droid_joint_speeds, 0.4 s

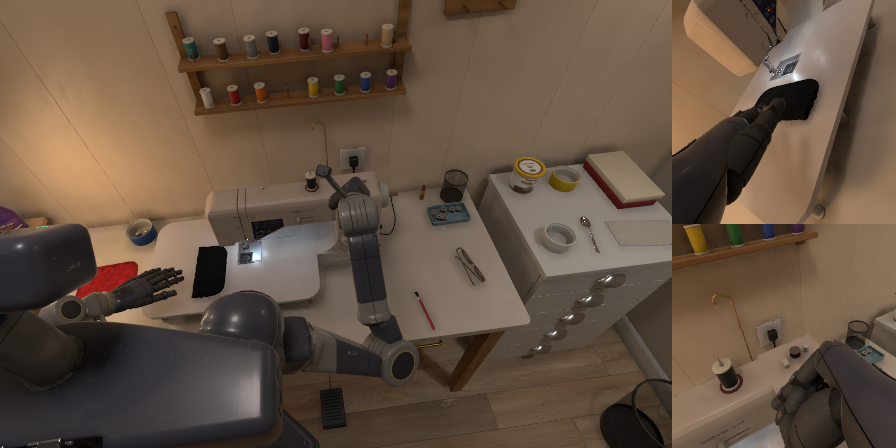R joints 84 57 -43 115 61 -87 61, 458 -389 1087, 47 48 -74, 72 -69 1, 0, tips 21 44 80, 17 47 124, 6 43 74, -10 40 66, -22 39 59. L joints 34 -11 -26 128 30 -87 -49, 364 123 842, 15 -7 -99, -70 70 -15, 29, tips 56 -104 74, 27 -144 97, 4 -153 101, -18 -145 98, -40 -123 85. Torso joints 543. Base. Camera -173 -343 1749, 64 -5 -77, -12 -99 -4

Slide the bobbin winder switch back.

[-0.19, 0.38, 0.03, -0.59, 0.17, 0.03, -0.32, 1.00, 0.000, 0.000, 0.000, 0.000, 0.000, 0.000, 0.000, 0.000, 0.000, 0.000, 0.000, 0.000, 0.000, 0.000, 0.000, 0.00, -0.01, 0.00, -0.01, 0.00, 0.01, -0.01, 0.70, 0.000, 0.000, 0.000, 0.000, 0.000, 0.000, 0.000, 0.000, 0.000, 0.000, 0.000, 0.000, 0.000, 0.000, 0.000, 0.003, 0.000, 0.000, 0.000]
